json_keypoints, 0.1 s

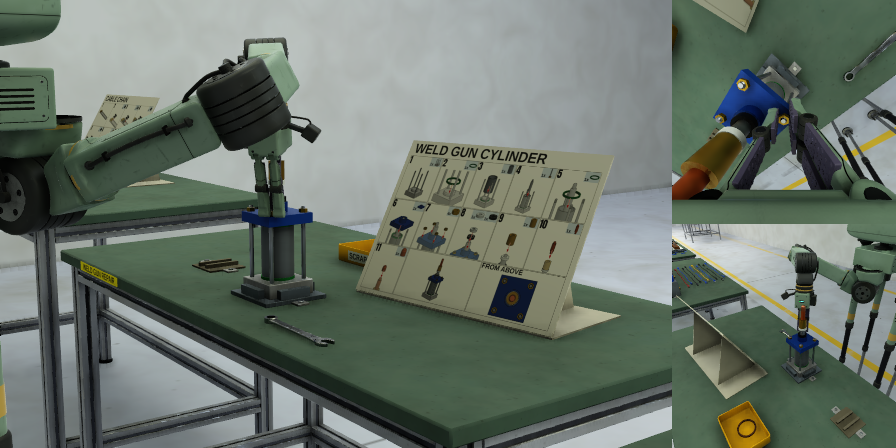R 633 30 171, 11 11 -99, -74 -65 -15, 13. Base. Camera -193 -1353 408, 56 81 -17, 82 -57 0
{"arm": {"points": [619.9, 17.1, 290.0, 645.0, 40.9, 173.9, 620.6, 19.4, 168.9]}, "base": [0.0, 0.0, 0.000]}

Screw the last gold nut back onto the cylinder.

{"arm": {"points": [617.7, 16.5, 289.1, 644.9, 31.9, 172.3, 616.1, 25.4, 168.5]}, "base": [0.1, 0.1, 0.000]}
